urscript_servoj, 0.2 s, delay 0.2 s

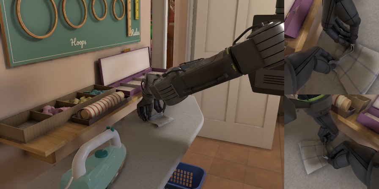R joints 56 42 -76 85 77 -50 26, 525 -132 913, -36 27 -89, 90 36 -25, 0, tips 14 38 102, 16 50 105, 3 49 105, -10 44 102, -24 45 92. L joints 59 2 -77 58 48 -64 23, 563 -54 895, -21 18 -96, -81 52 27, 0, tips 14 -38 102, 18 -48 106, 4 -46 104, -11 -42 102, -23 -44 92. Torso joints 834. Base. Camera 37 911 1366, 48 -82 -30, -87 -50 0
servoj([0.9729, 0.7391, -1.3288, 1.4907, 1.3453, -0.8719, 0.4464]) # right
rq_move(255) # right
set_thumb([0.014, 0.038, 0.102]) # right
set_index([0.016, 0.050, 0.105]) # right
set_middle([0.003, 0.049, 0.105]) # right
set_ring([-0.010, 0.044, 0.102]) # right
set_little([-0.024, 0.045, 0.092]) # right
servoj([1.0368, 0.0391, -1.3458, 1.0087, 0.8375, -1.1128, 0.4060]) # left
rq_move(255) # left
set_thumb([0.014, -0.038, 0.102]) # left
set_index([0.018, -0.048, 0.106]) # left
set_middle([0.004, -0.046, 0.104]) # left
set_ring([-0.011, -0.042, 0.102]) # left
set_little([-0.023, -0.044, 0.092]) # left
set_torso([0.834])
set_base([0.000, 0.000, 0.0000])

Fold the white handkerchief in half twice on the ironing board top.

servoj([0.9806, 0.6967, -1.3270, 1.4337, 1.3717, -0.8818, 0.3912]) # right
set_thumb([0.015, 0.051, 0.096]) # right
set_index([0.017, 0.039, 0.101]) # right
set_middle([0.004, 0.045, 0.103]) # right
servoj([1.0280, 0.0777, -1.3440, 1.0535, 0.8361, -1.1185, 0.4089]) # left
set_thumb([0.015, -0.053, 0.095]) # left
set_index([0.017, -0.036, 0.101]) # left
set_middle([0.003, -0.042, 0.103]) # left
set_little([-0.024, -0.044, 0.092]) # left
set_base([0.000, 0.000, 0.0001])
